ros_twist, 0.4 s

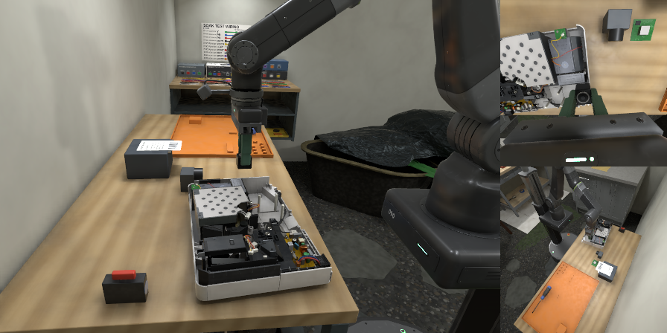R 532 -110 118, -1 1 -100, 13 -99 -1, 27. Camera 566 523 379, -7 -91 -41, -100 6 5

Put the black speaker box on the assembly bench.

twist: {linear: {x: 0.093, y: -0.152, z: -0.003}, angular: {x: -0.01, y: -0.01, z: -0.04}}
gripper: {position: 0.000}
